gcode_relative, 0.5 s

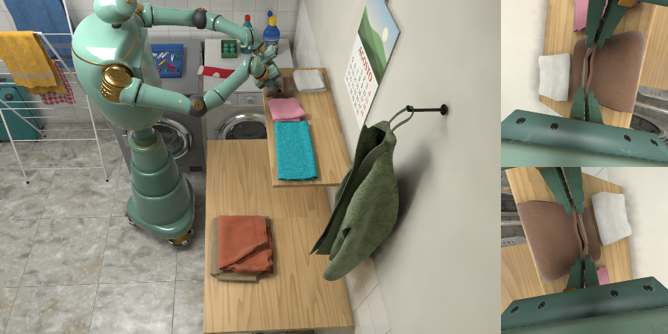R 680 -51 1301, 63 23 -74, 76 2 65, 4. L 683 43 1302, 61 -28 -74, -76 8 -65, 4. Base. Camera 435 -1381 2450, 6 60 -80, 100 -6 3

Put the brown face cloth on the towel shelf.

T1 G91 G1 X0.1 Y0.5 Z0.1 A0.0 B0.0 C0.0 S0.0
T2 G91 G1 X0.9 Y0.8 Z-1.3 A0.0 B0.0 C0.0 S0.0
